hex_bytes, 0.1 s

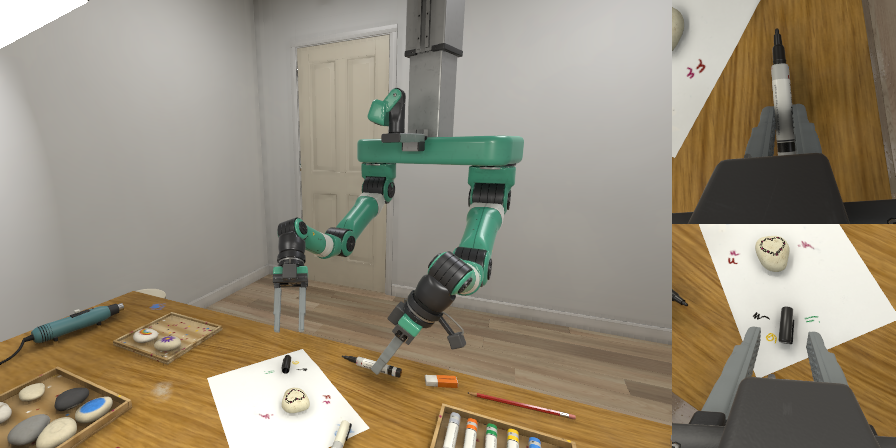R -110 394 731, 2 73 -68, -100 0 -4, 42. L 84 435 646, -48 86 17, 46 8 88, 15. Base. Camera 468, 0 22 98, 100 1 0

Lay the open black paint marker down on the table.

8008008008008008007857ED7FF81E7F58047E6FFF800800800
